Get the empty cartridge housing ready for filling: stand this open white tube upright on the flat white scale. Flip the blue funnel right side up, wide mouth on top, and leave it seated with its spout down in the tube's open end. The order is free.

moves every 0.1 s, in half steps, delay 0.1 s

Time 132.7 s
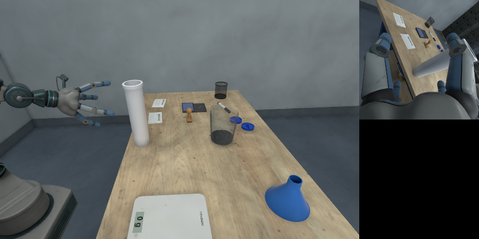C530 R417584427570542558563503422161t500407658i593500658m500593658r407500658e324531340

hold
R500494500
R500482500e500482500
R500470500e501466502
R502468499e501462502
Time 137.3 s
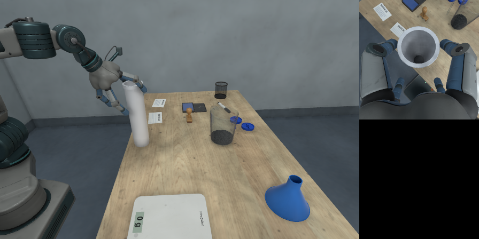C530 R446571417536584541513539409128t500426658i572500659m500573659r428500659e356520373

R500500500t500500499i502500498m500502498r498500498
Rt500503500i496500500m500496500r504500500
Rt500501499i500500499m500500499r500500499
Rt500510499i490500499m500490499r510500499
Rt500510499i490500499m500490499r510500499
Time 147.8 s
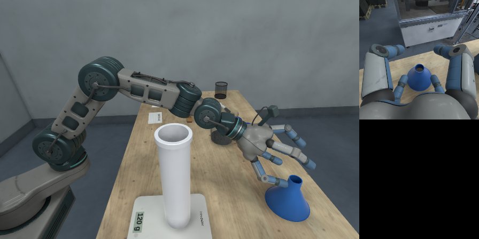C530 R574593347585547475448562441099t500441657i559500658m500559657r442500657e452539368

R525530486t500510500i490500500m500490500r510500500
R528536488t500502500i497500500m500497500r503500500
R525536493t500505499i492500499m500491499r509500499
R517532495t500505500i495500500m500495500r505500500
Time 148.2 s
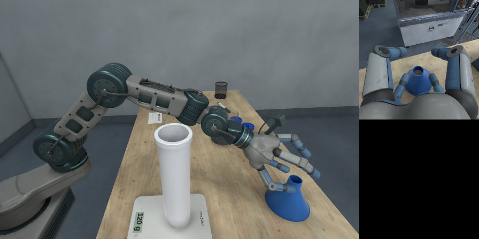C530 R579600345585547475448562441084t500448658i551500658m500551657r449500657e458544367

R511526497t500505500i495500500
R508518498t500504500i495500500m500496500r504500500
R504512499t500505500i496500500m500496500r504500500
Rt500504499i494500499m500495499r505500499
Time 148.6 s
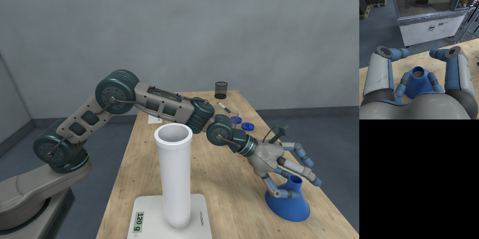C530 R582605344585547475448562441072t500454657i545500658m500545657r455500657e460547366

Rt500503500i498500500m500498500r502500500
Rt500503500i495500499m500496500r504500500
Rt500503501i496500501m500497501r503500501
Rt500511501i489500501m500490501r511500501
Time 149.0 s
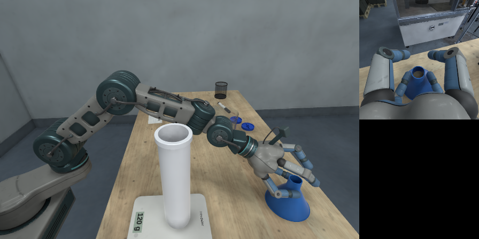C530 R582605344585547475448562441063t500459657i540500657m500540657r460500657e460547366

Rt500511500i490500500m500489500r511500500
Rt500504498i494500498m500494498r506500498
Rt500503497i491500496m500489496r510500496
Rt500506496i488500494m500484493r516500493
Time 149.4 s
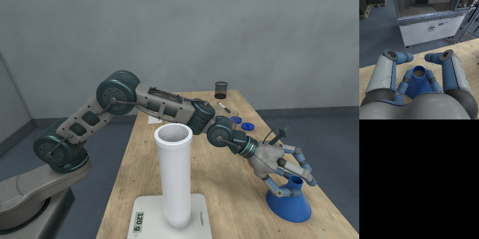C530 R582605344585547475448562441049t500467656i530500656m500536657r464500657e460547366

Rt500506498
hold
Ri498500499
hold
hold
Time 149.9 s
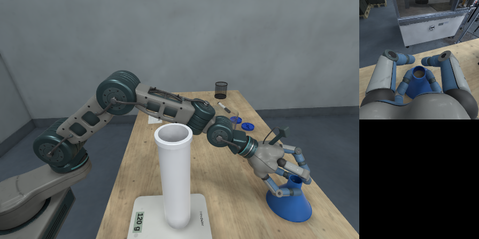C530 R582605344585547475448562441042t500473654i520500652m500534657r466500657e460547366

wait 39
R496492501501498504500
R489482505503498511500
R475474516504494522500
R462470528507488529500
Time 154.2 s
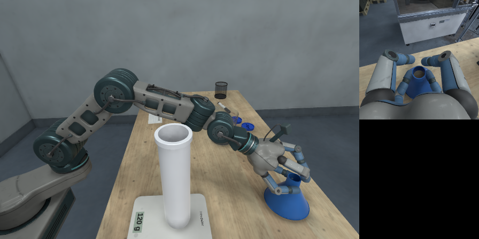C530 R579603345581554478445559441042t500473654i520500652m500534657r466500657e458544365

R452472535508484533500
R444478538507482536500
R441484541507482536500
R440486543505482536500
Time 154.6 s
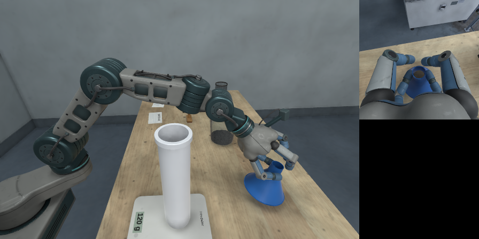C530 R568598353568573490439548437042t500473654i520500652m500534657r466500657e453537364

R439492546503480537500
R435498549503480539500
R435502549503480537500
R433502549501480537500
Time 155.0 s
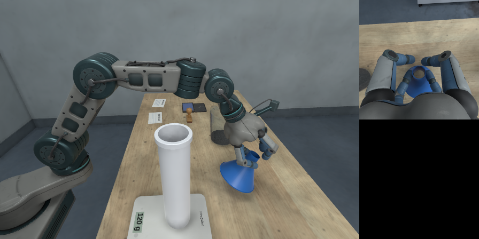C530 R554598363548588499438533429042t500473654i520500652m500534657r466500657e451534364

R431506550499480538500
R431510550498480536500
R432516552496480537500
R430518552494480537500
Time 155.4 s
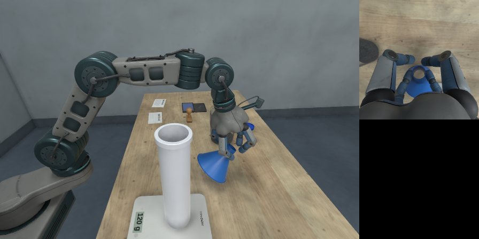C530 R539600374524597503443516420042t500473654i520500652m500534657r466500657e451534367

R432522552494480535500
R437520548495482533500
R453516537495486525500
R470510524497490518500
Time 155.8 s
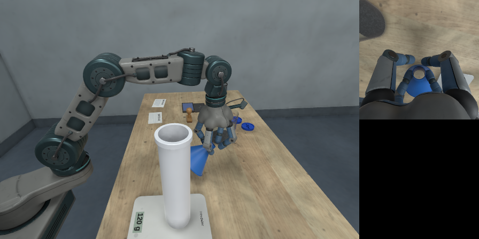C530 R526604383503600500451501413042t500473654i520500652m500534657r466500657e453536371

R483506513
hold
hold
hold
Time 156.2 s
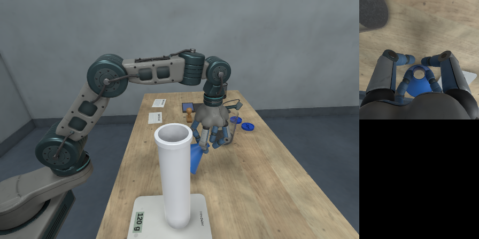C530 R524604385499600500453499412042t500473654i520500652m500534657r466500657e454537372

hold
hold
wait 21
R504502501
R509508502501500498500
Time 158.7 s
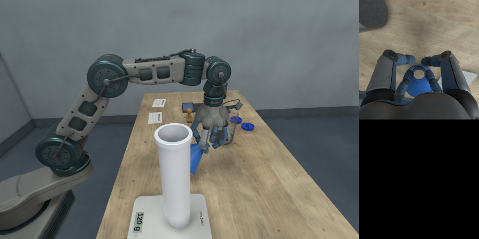C530 R524604385499600500453499412042t500473654i520500652m500534657r466500657e454537372

R516516506502500493500
R524524510502500493500
R533530511501500496500
R539534511
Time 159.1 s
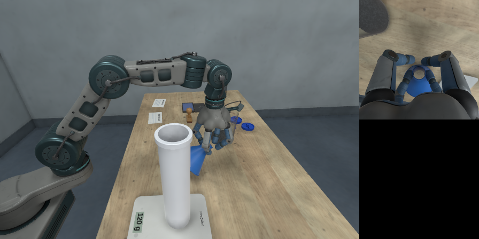C530 R528608386502600501453502412042t500473654i520500652m500534657r466500657e457540372

R539540511501500498500
R537544512
R532544509
R523542508
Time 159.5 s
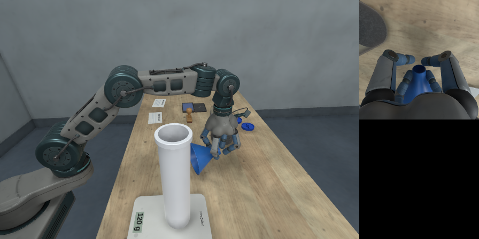C530 R536617388503600501453502412042t500473654i520500652m500534656r466500657e464548373

R516534506
R511528503
R507520502m500486495
R505512503r514500495
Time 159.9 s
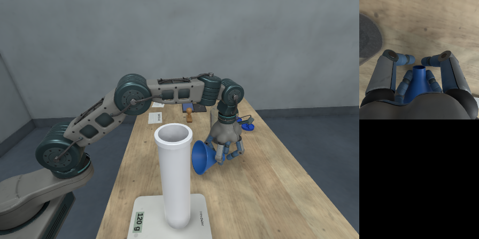C530 R539623389503600501453502412042t500473654i520500652m500534656r466500657e467552373

R502506501t500496501i506500502m500492497r508500497
Rt500488503i516500505m500502500r498500500
Rt500483504i523500506m500509501r491500501
Rt500486502i519500504m500510501r490500501
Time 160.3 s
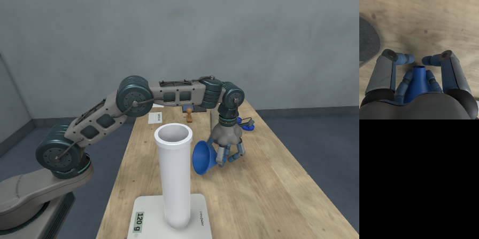C530 R540625389503600501453503412051t500466656i529500655m500536657r464500657e468553373

Rm500510501r490500501
Rm500504500r496500500
Rm500501500
hold
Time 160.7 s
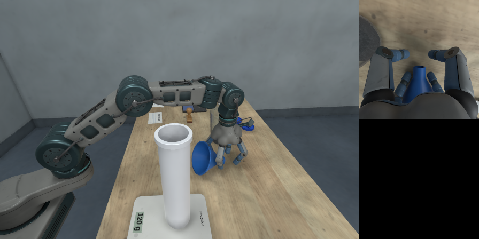C530 R540625389503600501453503412071t500455657i544500657m500545657r455500658e467552373

hold
R502488501
R507474502499500498500
R511454503496502495500t500503500i494500499m500494499r506500499
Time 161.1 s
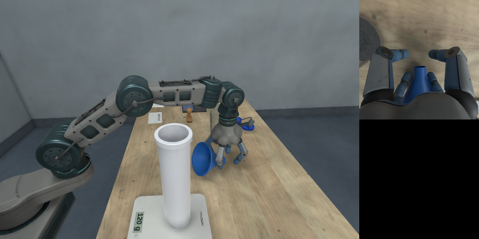C530 R540623390504600501453503412071t500455657i544500657m500545657r455500657e468553373

R509436503495506491500t500504500i495500500m500495500r504500500
R497422503493510485500t500504500i496500500r504500500
R480418498491514478500t500501500i498500500m500498500r502500500
R465422494488518472500t500505499i492500498m500492498r508500498
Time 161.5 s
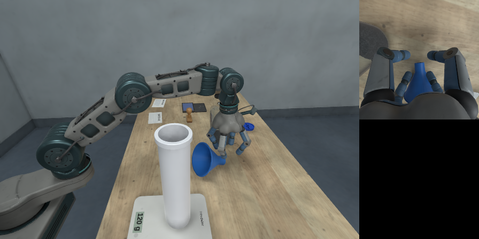C530 R542612390510599499450504414063t500459657i540500657m500540657r459500657e465549376

R457432488485518471500t500504500i496500500m500496500r504500500
R452448485484518469500m500497501r503500501
R449462482484520469500t500503501i499500501m500498501r502500501
R442476480484520469500t500501500i499500500m500499500r501500500
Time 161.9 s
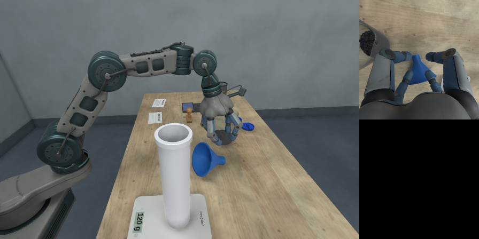C530 R534596387532594487439510421054t500463657i535500657m500536657r464500657e441532382

R437488479484520469500t500504499i493500498m500493498r507500498
R435500478487520471500t500502499i498500499m500497499r503500499
R435508480488518472500t500505499i493500498m500492498r508500498
R449512484490512480500t500500501i500500501m500500501r500500501
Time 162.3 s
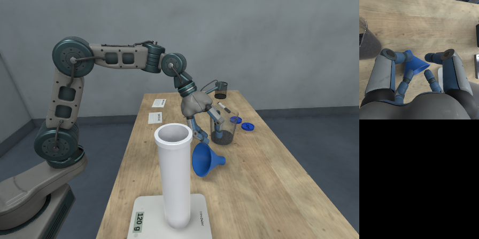C530 R521594383549583473432517429046t500466656i531500656m500531656r468500656e421525384

R467508489492508488500t500504499i494500498m500494498r506500498
R486504494t500499501i504500502m500505502r496500502
R495502497498502499500
R498502501m500505502
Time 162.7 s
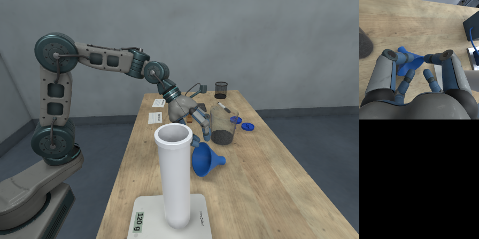C530 R516595380554577467430520432043t500468657i530500656m500530656r470500656e417524385

hold
R500502500i500500501m500499500r501500500
R507506496500498500500t500505498i491500497m500491497r509500497
R512514492500494500500t500504500i495500500m500495500r505500500
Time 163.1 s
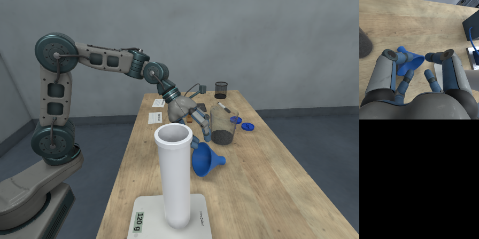C530 R516596380554577467430520431046t500467657i533500658m500532658r468500657e417524385

R522526491500492500500t500504500i495500500m500496500r504500500e519500486
R527536492500492500500t500502501i498500501m500498501r502500501
R530540497t500504501i496500501m500496501r504500501
R526538505t500504500i497500500
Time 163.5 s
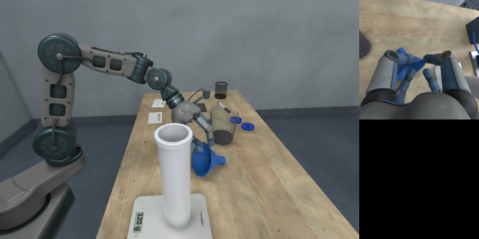C530 R521602379556577469433519428036t500472657i526500657m500527657r474500657e422525384

R521530506t500502499i496500499m500497499r503500499
R513520502t500509496i485500494m500486494r514500494
R504508501502498499500t500501500i499500500m500499500r501500500
R501502502i503500501m500502501r498500501
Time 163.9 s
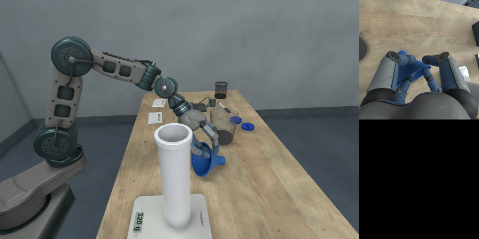C530 R524607380556577470434520428021t500479655i518500655m500518655r482500655e427527385

Rt500497502
Rt500503501i498500501m500498501r502500501
R500498500i497500501
Rt500505500i496500500
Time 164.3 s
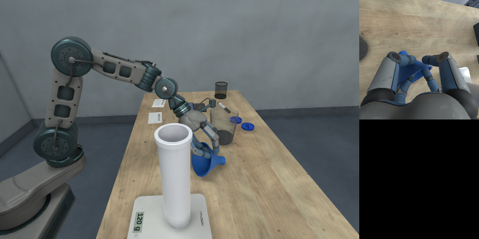C530 R524608380556577471434520428024t500478657i521500657m500521657r479500657e426527384

Rt500505500i495500500m500495500r504500500
Rt500505500i495500500r504500500
Rt500505500i495500500m500495500r504500500
Rt500505500i495500500m500495500r505500500
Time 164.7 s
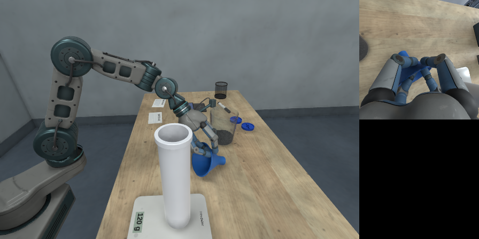C530 R524607380556577471434520428013t500484658i516500657m500516657r484500657e426527384

Rt500505500i495500500m500495500r505500500
Rt500500499i495500500m500500499r505500500
Rt500505497i492500496m500492496r507500496
Rt500515491i479500487m500479487r520500487
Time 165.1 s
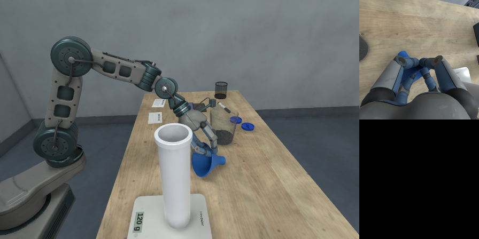C530 R524607380556577471434520428009t500486658i513500658m500514658r487500658e426527384

Rt500523486i469500476m500467477r531500477
Rt500518490i475500482m500474483r525500483
R500492500t500515491i477500484m500477485r522500485
R500482500
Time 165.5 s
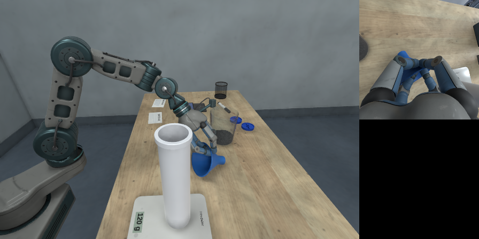C530 R524607380556578471434520428003t500489656i510500657m500511656r489500656e426527384

R500468500
R500460500
R500466500
R500476500
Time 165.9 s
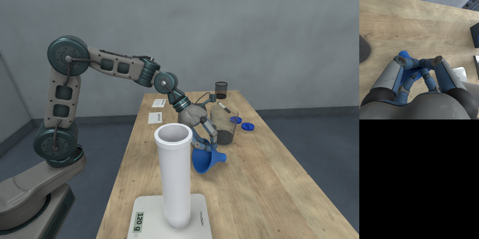C530 R524601380556577471434520428003t500489656i510500656m500511656r490500656e424526384

R500488500
hold
hold
hold
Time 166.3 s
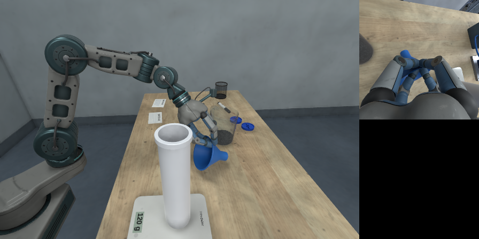C530 R524598380556577471434520428003t500489656i510500656m500511656r490500656e424525383

R499490498496496501500
R498476499490492503500
R498458499484484503500
R498442501478478504500
R498430499475476506500t500515491i476500483m500476484r523500484
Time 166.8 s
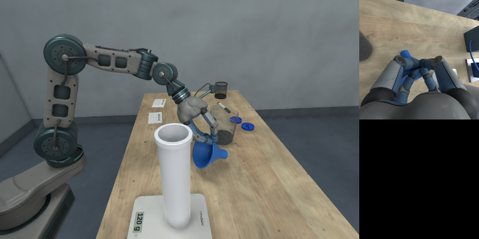C530 R524594379557576469439514422003t500489656i510500656m500511656r490500656e422525383

R497428497473474506500t500518489i473500480m500472481r527500481
R498428499473474506500t500520488i470500477m500470478r529500478
R497428497473474506500t500521486i468500475m500468476r531500476
R498430499473474506500
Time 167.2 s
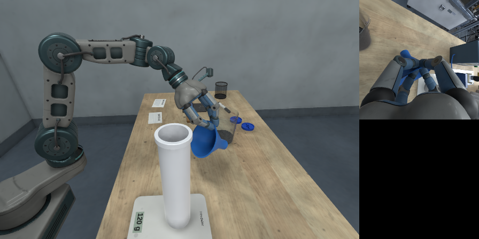C530 R524577379560572466456494410002t500490656i510500656m500511656r490500656e419524383

R497428497473474506500t500520487
R494428495473474506500
R494432493473474506500
R491434490473474506500
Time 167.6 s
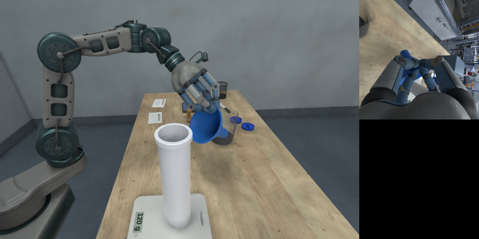C530 R523561378564568464475474407002t500490656i510500656m500511656r490500656e418523384

R488436489473474506500
R488438487473474506500
R488438489473472506500
R486438488473472506500
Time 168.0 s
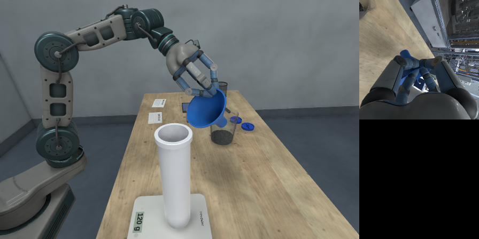C530 R521549376568564464493458410002t500490656i510500656m500511656r490500656e417523383

R485440486473474506500
R480446481473474506500
R474456476471474507500
R465466469473474506500
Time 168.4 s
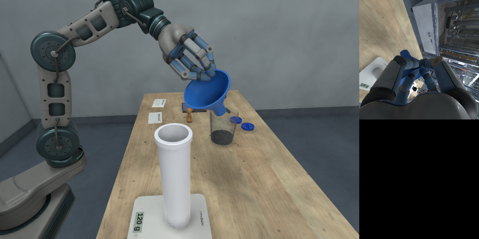C530 R518537373572561466512441420002t500490656i510500656m500511656r490500656e415522382

R462472463473474506500
R458478458473474506500
R456482457473474506500
R450488452473474506500
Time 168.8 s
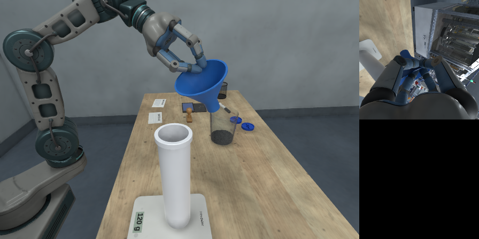C530 R509530365576557469531426441002t500490656i510500656m500511656r490500656e400520372

R445494450475472507500
R442502444475472507500
R439506443473474508500e428528449
R440508445475476507500
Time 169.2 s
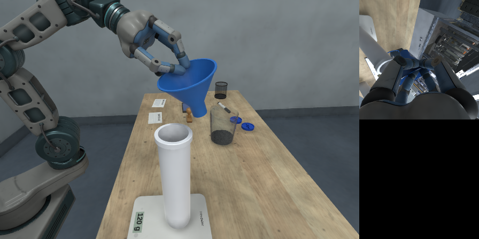C530 R497529354580554474544418464002t500490656i510500656m500510656r490500656e384524362

R445508448477476507500
R458506458483482505500
R473504473489488503500
R488502489t500517489i471500477m500471479r528500479
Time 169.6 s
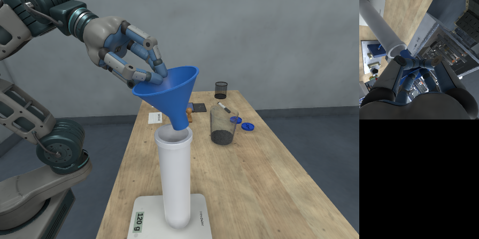C530 R487531344581554478551416484002t500490656i510500656m500510656r490500656e375531355

Rt500513493i477500484m500478486r522500486
hold
Rr522500485
R500500500498500501500m500477485
R501500502497498505500
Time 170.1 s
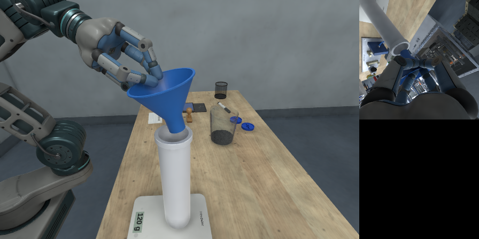C530 R486531343581554478552416486002t500489656i510500656m500511656r490500656e375531355

R501502504498496509500
R503508503498494515500
R505516503498492520500
R511528501498494521500
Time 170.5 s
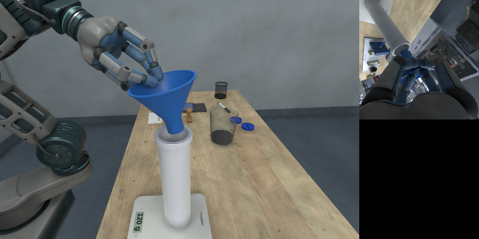C530 R486532344577560480559420489002t500489656i510500656m500511656r490500656e379529357

R514538498500498521500
R514538498503500518500
R510536499504500513500
R506530498502500508500
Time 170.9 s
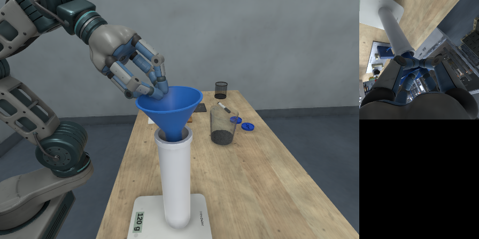C530 R489540344568571482570429490002t500489656i510500656m500511656r490500656e384527357

R502522499501500504500
R500514500
R502510499
hold
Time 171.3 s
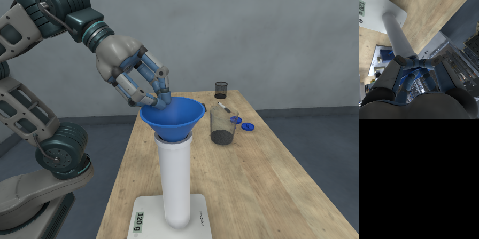C530 R489544344566573482572431489002t500489656i510500656m500511656r490500656e384527355

hold
hold
Rt500507496i488500492m500488493r512500493
Rt500501500i501500500m500499500r499500500
